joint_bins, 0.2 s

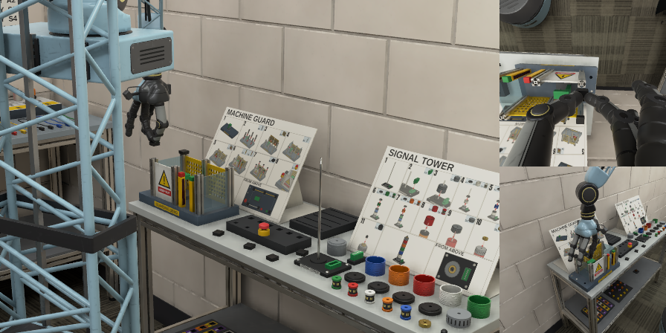R joints -21 72 10 71 -15 37 -32, 773 363 222, 1 1 -100, 37 93 1, 1, tips 0 -12 176, 30 94 177, 0 13 179, -30 98 175. Torso joints 850. Camera -1179 -1018 802, 85 45 -28, 47 -88 0

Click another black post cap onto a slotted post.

127 132 127 128 128 124 129 0 128 128 128 128 128 128 128 128 128 128 128 128 128
